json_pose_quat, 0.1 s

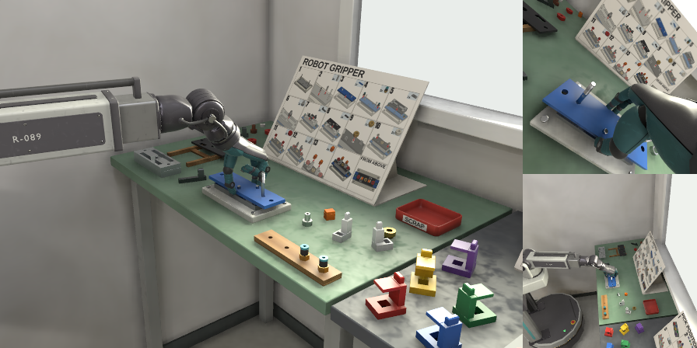R 620 -285 40, 0 0 -100, 96 -29 0, 52, tips 15 13 122, 24 80 123, 6 80 123, -8 29 64, -17 31 57. Base. Camera -281 -968 529, 76 53 -38, 58 -82 0
{"arm": {"position": [0.620, -0.285, 0.040], "rotation": [0.002, -0.804, -0.595, -0.001], "gripper": 0.052, "thumb": [0.015, 0.013, 0.122], "index": [0.024, 0.080, 0.123], "middle": [0.006, 0.080, 0.123], "ring": [-0.008, 0.029, 0.064], "little": [-0.017, 0.031, 0.057]}, "base": [0.000, 0.000, 0.000]}

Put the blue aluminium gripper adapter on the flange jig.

{"arm": {"position": [0.620, -0.286, 0.039], "rotation": [0.003, -0.804, -0.595, 0.000], "gripper": 0.044, "thumb": [0.014, 0.014, 0.122], "index": [0.024, 0.081, 0.123], "middle": [0.006, 0.081, 0.123], "ring": [-0.008, 0.029, 0.063]}}
